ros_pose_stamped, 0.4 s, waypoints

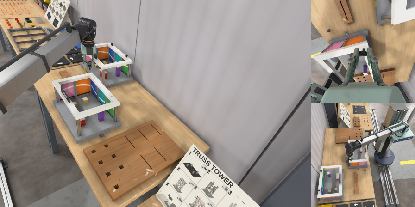R 337 -809 190, 0 0 -100, -43 -90 0, 20. Base. Camera -575 -186 805, 44 -66 -61, -75 -64 15
pose: {position: {x: 0.3375, y: -0.8090, z: 0.1898}, orientation: {x: -0.975, y: 0.220, z: 0.001, w: 0.000}}
gripper: {position: 0.0204}
base: {forward: 0.0000, left: 0.0000, turn_left: 0.000}

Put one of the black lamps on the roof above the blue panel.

pose: {position: {x: 0.2833, y: -0.8000, z: 0.1841}, orientation: {x: -0.995, y: 0.102, z: 0.004, w: 0.001}}
gripper: {position: 0.0120}
